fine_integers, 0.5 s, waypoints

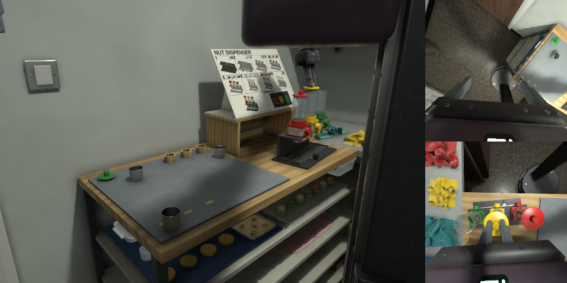R 54 -697 294, -23 9 -97, 38 93 0, 16. L 520 201 458, 0 0 -100, 0 -100 0, 110. Base. Camera 27 487 411, 33 -90 -30, -94 -34 -1
5405,-69724,29371,-5548,-28457,-707,1650,51959,20121,45796,-31405,-1,11,11000,0,0,0

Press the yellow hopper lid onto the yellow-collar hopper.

5311,-69351,27404,-5550,-28454,-711,855,51950,20153,45788,-31415,0,15,11000,8,4,4
